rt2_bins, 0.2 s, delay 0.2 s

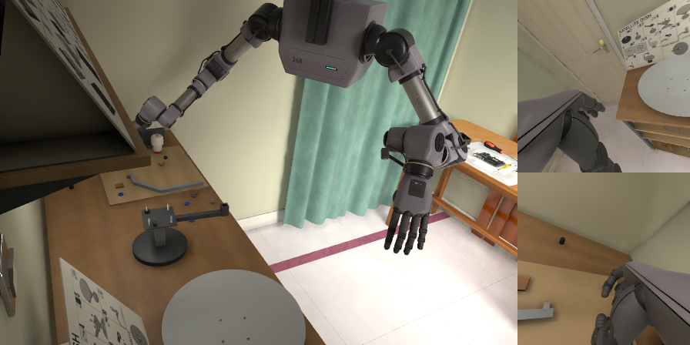R 310 -647 91, -1 0 -100, 44 -90 -1, 14, tips 16 26 109, 23 67 109, 5 43 75, -11 40 67, -27 38 60. L 461 420 306, 0 0 -100, -98 -20 0, 96, tips 15 12 123, 26 -105 124, 5 -106 125, -16 -106 122, -40 -102 103. Base. Camera 1271 485 857, -76 -42 -50, -52 85 9

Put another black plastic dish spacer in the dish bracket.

0 118 114 109 129 127 115 218 128 128 128 128 128 128 128 128 128 128 128 128 128 128 128 128 128 128 128 128 128 0 128 128 128 128 128 128 128 128 128 128 128 128 128 128 128 128 128 128
